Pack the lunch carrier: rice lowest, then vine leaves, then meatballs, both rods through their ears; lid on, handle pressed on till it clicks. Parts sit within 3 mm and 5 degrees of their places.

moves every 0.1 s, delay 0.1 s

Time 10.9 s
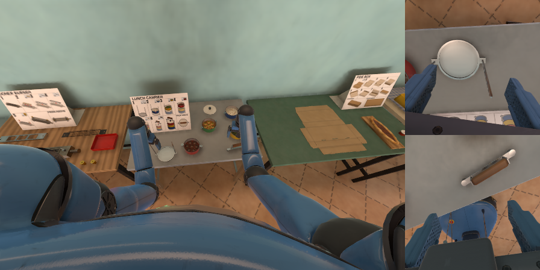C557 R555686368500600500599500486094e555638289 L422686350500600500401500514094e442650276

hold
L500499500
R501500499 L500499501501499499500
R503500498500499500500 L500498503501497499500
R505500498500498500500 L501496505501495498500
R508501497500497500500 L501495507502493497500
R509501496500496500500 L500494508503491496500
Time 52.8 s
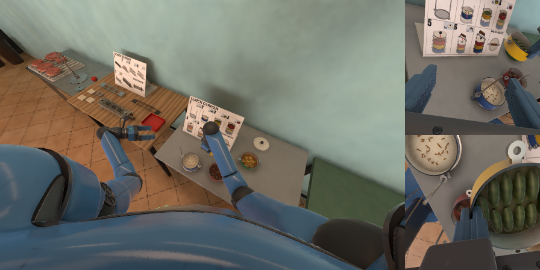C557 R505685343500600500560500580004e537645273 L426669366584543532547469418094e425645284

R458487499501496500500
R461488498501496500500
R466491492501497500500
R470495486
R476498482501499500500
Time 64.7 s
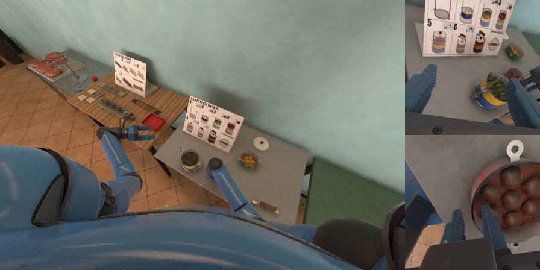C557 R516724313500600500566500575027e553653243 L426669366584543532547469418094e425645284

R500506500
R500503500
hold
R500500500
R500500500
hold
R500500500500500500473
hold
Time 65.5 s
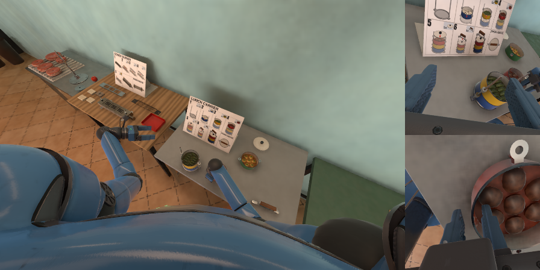C557 R516726313500600500566500575027e553653243 L426669366584543532547469418094e425645284

hold
hold
hold
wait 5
R500498500
R500497500
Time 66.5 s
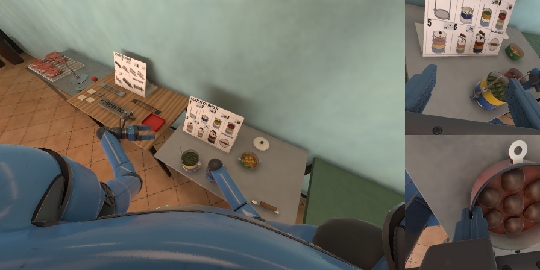C557 R516726313500600500566500575004e553653243 L426669366584543532547469418094e425645284

R500494500
R500491500
R500488500
R500484500
R500481501
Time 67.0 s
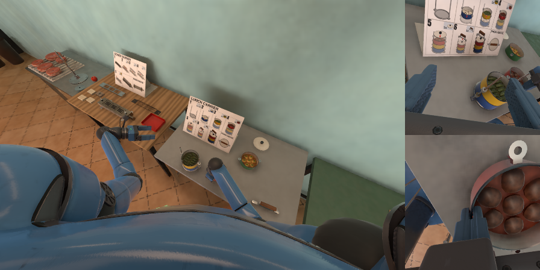C557 R516722313500600500566500575004e553653243 L426669366584543532547469418094e425645284

R499479503
R499478507
R499478511500499500500
R499478516500498500500
R499477521
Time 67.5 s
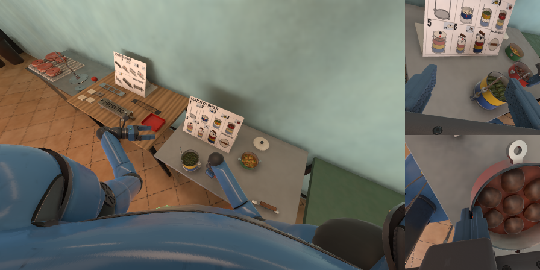C557 R516711317499600499565501576004e551653246 L426669366584543532547469418094e425645284

R499477525501498499500
R499477526501497499500
R498476526
R497476526501498500500
R493476525501497500500
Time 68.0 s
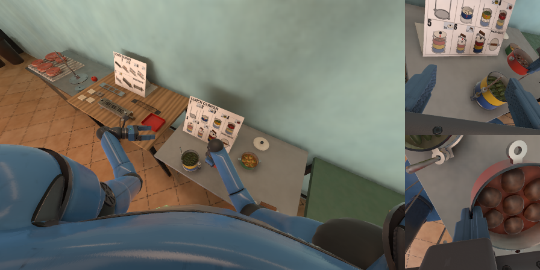C557 R515700329500600500563501578004e547651257 L426669366584543532547469418094e425645284

R487477522501497499500
R479478517501497499500
R474480513501497499500
R471481511502497500500
R471482510501496500500
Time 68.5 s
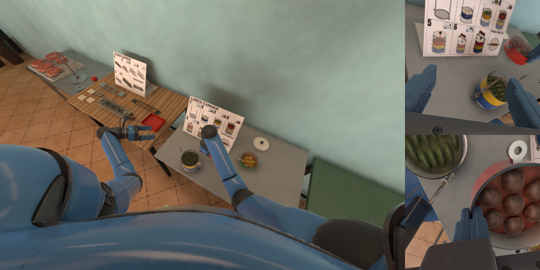C557 R507688340500600500558500581004e540647269 L426669366584543532547469418094e425645284

R470483509501496500500
R469485506501497500500
R469489499
R468492492501499500500
R470495487
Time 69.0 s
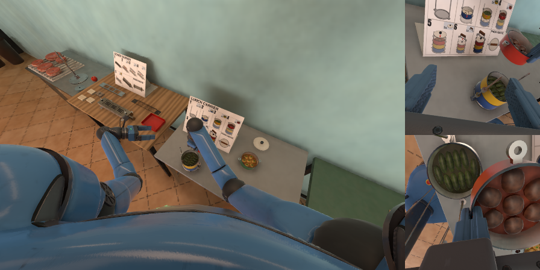C557 R488681343500600501554499584004e529641277 L426669366584543532547469418094e425645284

R473498485
R478499483
R482499482
R486503484
R489506486
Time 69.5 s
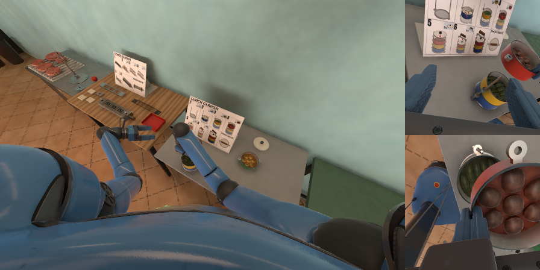C557 R475680335500600501553499585004e525641274 L426669366584543532547469418094e425645284

R493509489
R496510492
R498509496
R499507499
R500504499
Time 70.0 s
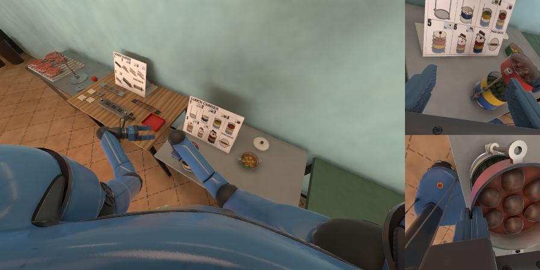C557 R472686330500600501553499585004e525642272 L426669366584543532547469418094e425645284

R500502499
hold
hold
hold
R500499500
R500500500
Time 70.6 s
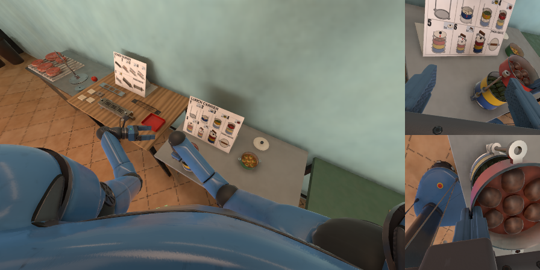C557 R472687330500600501553499585004e525642271 L426669366584543532547469418094e425645284

R500501500
R501502500
R501503500
R500504500
R500504500
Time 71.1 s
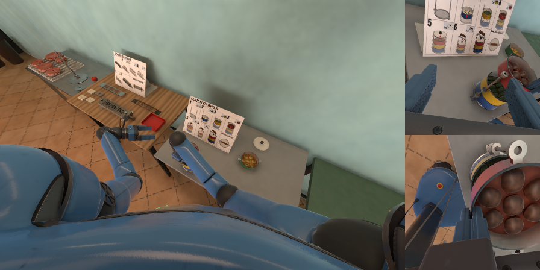C557 R472689330500600501553499585004e525642271 L426669366584543532547469418094e425645284

R500503500
R500502500
R500502500
R501502500
hold
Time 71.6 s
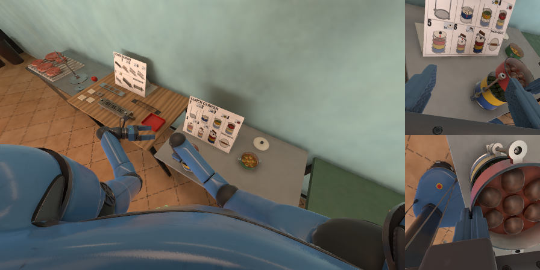C557 R472691330500600501553499585004e525642271 L426669366584543532547469418094e425645284

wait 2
R500499499
R500500499
R500502500
R500504500
R500505500
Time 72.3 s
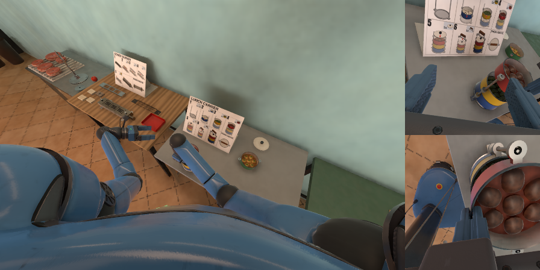C557 R472693330500600501553499585004e526642271 L426669366584543532547469418094e425645284

R501506500
R500508500
R500509499
R500509499
R500509500
